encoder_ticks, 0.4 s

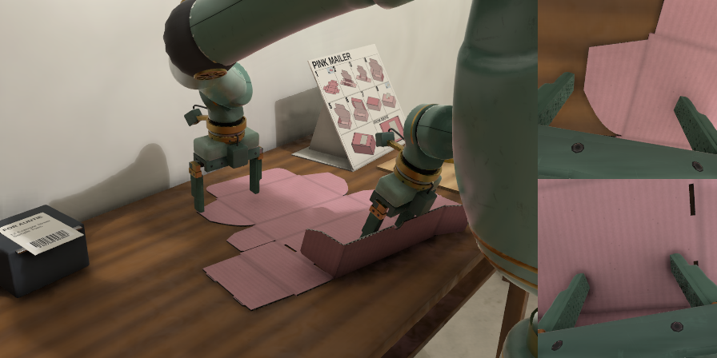R joints 8 -3 -52 98 20 -103 71, 332 41 17, 35 8 -93, 23 -97 0, 89. L joints 69 28 -92 61 94 -72 64, 558 227 36, 10 -3 -99, 13 -99 4, 110. Torso joints 389. Base. Camera -317 619 463, 81 -44 -38, -48 -88 0
2137,2014,1455,3160,2274,871,2853,89,2832,2368,1000,2737,3120,1230,2777,110,389,0,0,2048

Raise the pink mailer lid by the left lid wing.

2142,2017,1450,3135,2275,892,2851,90,2815,2281,1031,2548,3197,1194,2660,110,389,0,0,2048
